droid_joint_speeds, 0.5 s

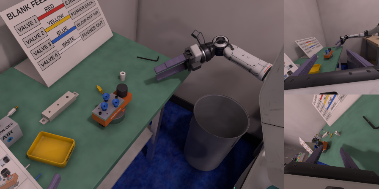R joints 25 68 -21 71 -42 67 -13, 547 -398 918, 53 78 -34, 11 -46 -88, 72. L joints -4 48 11 133 112 -50 135, 395 123 1045, 39 -92 -7, -92 -39 -3, 128. Torso joints 300. Camera 200 251 1602, 36 -57 -74, -80 -60 7

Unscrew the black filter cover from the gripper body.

[0.94, -0.12, -0.66, 0.21, -0.80, 0.16, 2.07, 0.44, 0.00, 0.00, 0.00, 0.00, 0.00, 0.00, 0.00, 0.00, 0.000]
